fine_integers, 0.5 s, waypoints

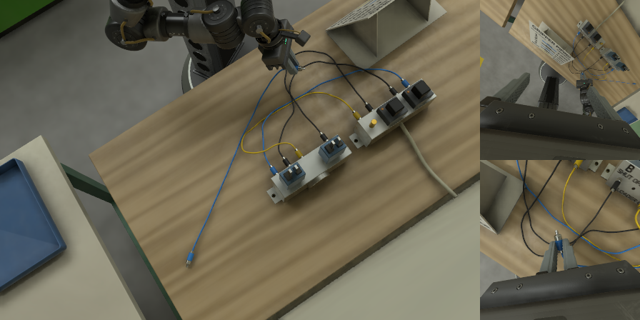R 329 -214 87, 43 6 -90, 29 -95 8, 12. L 457 -1 571, 0 0 -100, 0 -100 0, 110. Base. Camera 535 -691 1111, -19 18 -96, 87 48 -8
32921,-21436,8712,30147,4804,6893,1184,45699,-57,57113,-31397,-6,15,11000,0,0,0

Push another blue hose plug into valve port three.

34852,-17317,8608,30914,5977,6871,0,45709,89,57099,-31411,-6,7,11000,-7,-3,2
